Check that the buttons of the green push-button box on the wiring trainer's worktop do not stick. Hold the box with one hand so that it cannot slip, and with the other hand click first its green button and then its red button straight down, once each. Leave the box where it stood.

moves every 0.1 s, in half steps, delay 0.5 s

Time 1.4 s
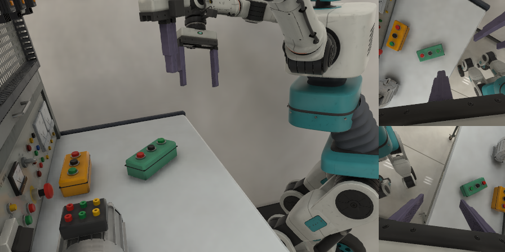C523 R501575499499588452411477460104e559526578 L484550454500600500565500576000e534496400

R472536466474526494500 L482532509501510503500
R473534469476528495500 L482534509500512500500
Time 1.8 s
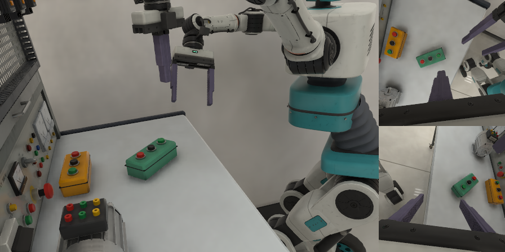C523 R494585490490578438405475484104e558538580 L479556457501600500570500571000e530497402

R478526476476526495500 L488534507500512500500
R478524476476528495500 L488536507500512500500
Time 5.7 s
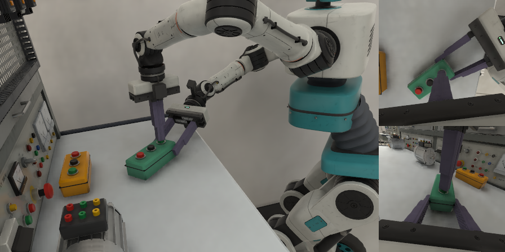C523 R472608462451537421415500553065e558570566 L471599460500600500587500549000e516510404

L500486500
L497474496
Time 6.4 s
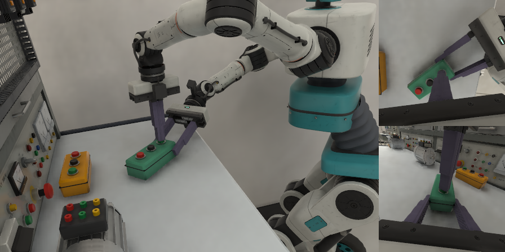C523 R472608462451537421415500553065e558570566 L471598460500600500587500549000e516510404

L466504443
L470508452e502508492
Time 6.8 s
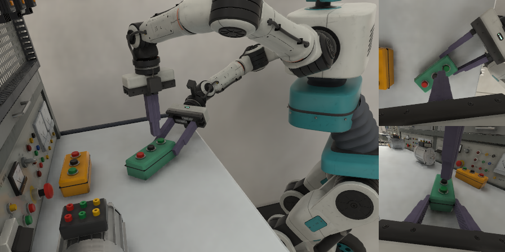C523 R472608462451537421415500553065e558570566 L468593455500600500587500549000e518511402

L495522491
L498522499
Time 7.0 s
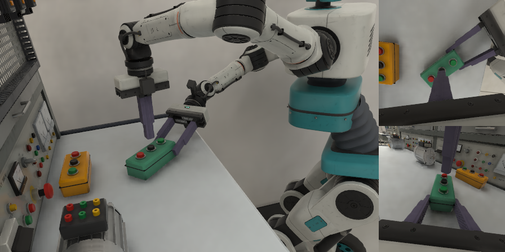C523 R472608462451537421415500553065e558570566 L464592449500600500587500549000e519513399

L499518502
L500514500
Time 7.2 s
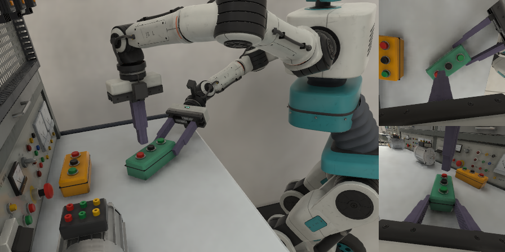C523 R472608462451537421415500553065e558570566 L461593444500600501587500549000e520515398

L500512500
L500510500
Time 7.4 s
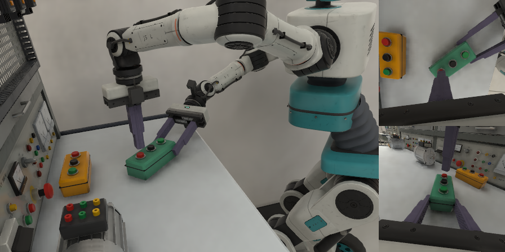C523 R472608462451537421415500553065e558570566 L459595441500600500587500549000e519515398

L500508500
hold
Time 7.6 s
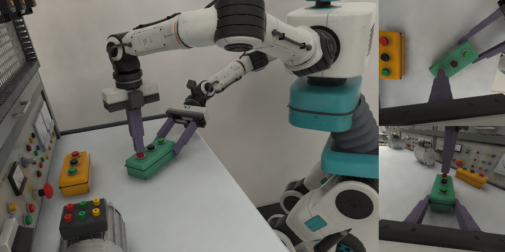C523 R472608462451537421415500553065e558570566 L459597441500600500587500549000e519516398

hold
L500496500
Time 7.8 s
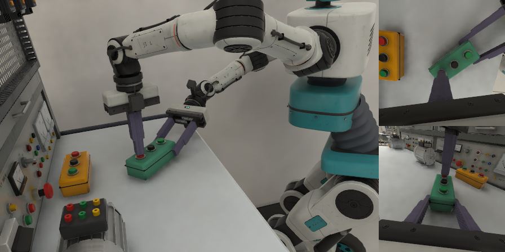C523 R472608462451537421415500553065e558570566 L459599441500600500587500549000e519517398

R500500500500500500538 L500484500
L500472500
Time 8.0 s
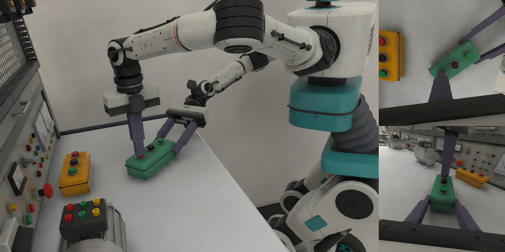C523 R472608462451537421415500553065e558570566 L459599441500600500587500549000e518517398

L500464500
L500456500
L500450500500500500540
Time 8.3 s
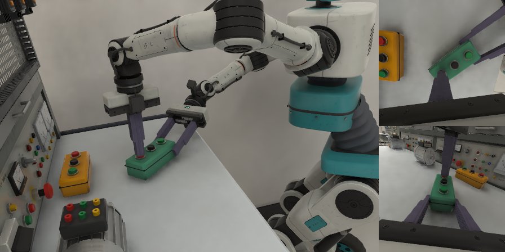C523 R472608462451537421415500553065e558570566 L459599441500600500587500549000e518517398

L500446500500500500540
R501500503 L500444500500500500540
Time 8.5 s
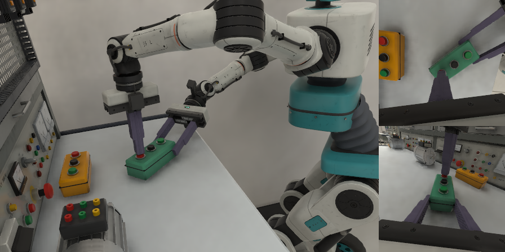C523 R472608462451537421415500553065e558570566 L459597441500600500587500549000e519516398

R505496509 L502448501500500500540
R510492516 L500452500500500500540
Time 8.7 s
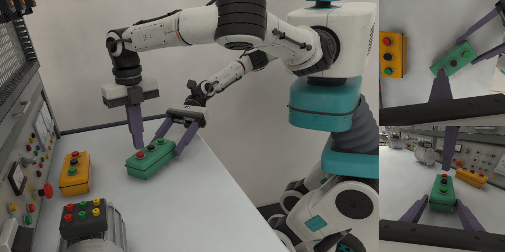C523 R472608462451537421415500553089e558570566 L459593441500600500587500549000e519515398

R519484529 L500460500498500499540
R524474541 L500472500498500499540
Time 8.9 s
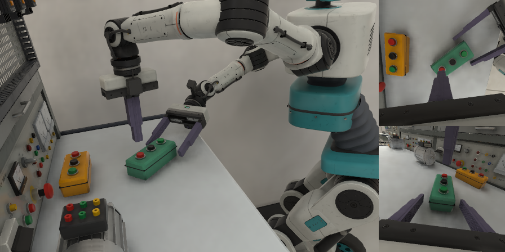C523 R472608462451537421415500553103e558570566 L459587441500600500587500549000e520514398

R529466550 L500486500500500500540
R532460549500498500500 L500496500500500500540
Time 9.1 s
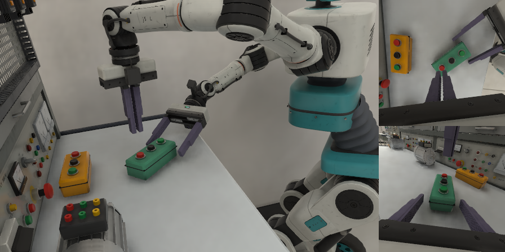C523 R472608462451537421415500553103e558570566 L459581441500600500587500549017e521512398

R528456543 L500500500500500500522
R524458536
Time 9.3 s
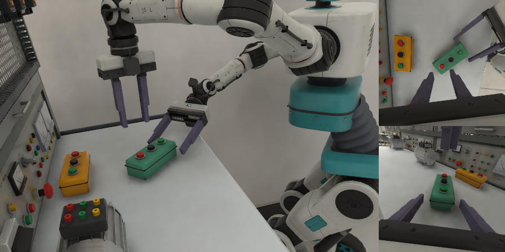C523 R474607464451537422415500553103e558568569 L459576441499600500587500549057e522510399

R518466527
R512474517
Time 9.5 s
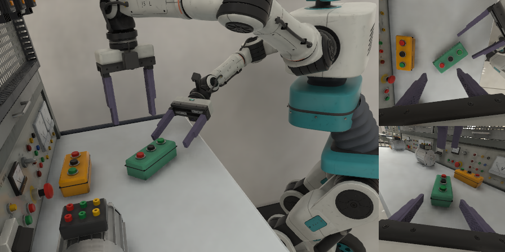C523 R477604469450537422416500554103e559563575 L459573441500600500587500549097e522508400

R505486507
hold
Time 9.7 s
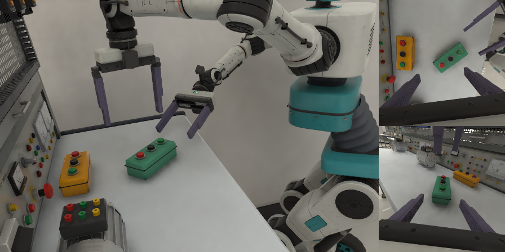C523 R480599475451537421415500553103e560557582 L459573441500600500587500549128e522508400

R500498500
hold
